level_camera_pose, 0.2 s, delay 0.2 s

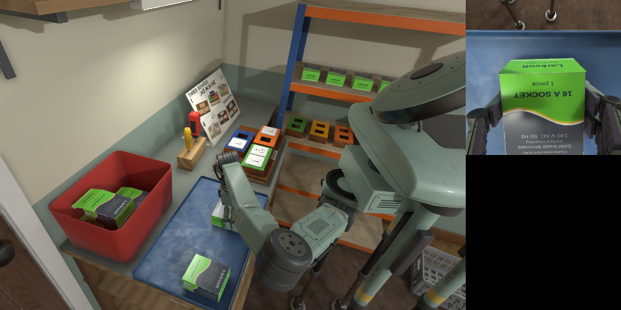R 55 755 622, 16 99 -6, -34 0 -94, 84. Base. Camera 788, 4 60 80, 100 -6 0
R514689406516599494466500406084 B500500500

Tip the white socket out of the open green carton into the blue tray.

R509685405502600498466499406078
